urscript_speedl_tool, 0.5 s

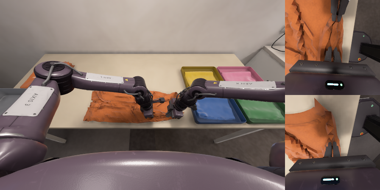R 164 617 272, -28 96 0, 0 0 -100, 4. L 60 617 275, 28 96 0, 0 0 -100, 6. Base. Head 0 55. Camera 654, 0 82 57, 100 0 0

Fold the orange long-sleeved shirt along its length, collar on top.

speedl(in_tool([-0.013, -0.009, -0.040, 0.00, 0.00, 0.00]), a=5) # right
rq_move(252) # right
speedl(in_tool([0.012, -0.009, -0.041, 0.00, 0.00, 0.00]), a=5) # left
rq_move(238) # left
set_base([0.000, 0.000, 0.000])
set_head([0.00, 0.00])
